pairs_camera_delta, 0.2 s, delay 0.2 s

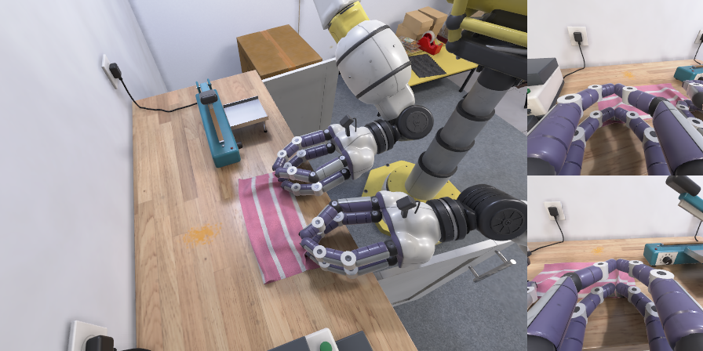R 58 -1 701, -92 38 11, -25 -76 60, 0, tips 30 -6 235, 29 12 235, -29 13 236, -29 -11 235. L 109 146 570, -94 23 23, -5 -79 61, 0, tips 29 7 235, 29 -11 236, -29 -12 235, -29 9 235. Camera 1469, -8 -60 -79

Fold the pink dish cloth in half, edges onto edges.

R: position x=+1 y=+2 z=+2 thumb thumb_x=+0 thumb_y=+29 thumb_z=-16 index index_x=+0 index_y=-43 index_z=-25 middle middle_x=+0 middle_y=-45 middle_z=-25 ring ring_x=+0 ring_y=+43 ring_z=-25 | L: position x=+1 y=+9 z=+14 rotation rx=+0.0 ry=-0.1 rz=-0.1 grip=+1 thumb thumb_x=+0 thumb_y=-30 thumb_z=-17 index index_x=+0 index_y=+44 index_z=-26 middle middle_x=+0 middle_y=+42 middle_z=-24 ring ring_x=+0 ring_y=-42 ring_z=-24
